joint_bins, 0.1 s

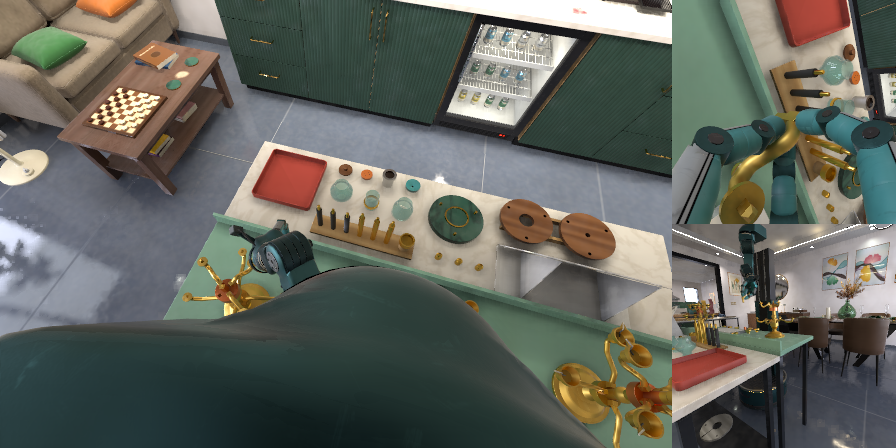R joints -41 -9 131 22 -93 84, 347 228 1041, 60 12 -79, 57 -75 33, 8, tips 0 -8 153, 17 10 152, -8 5 153. Torso joints 844. Base. Camera 91 18 1719, 44 13 -89, 28 -96 0

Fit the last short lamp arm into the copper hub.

120 131 128 122 129 139 0 128 128 128 128 128 128 128 128 128 128 128 128 128
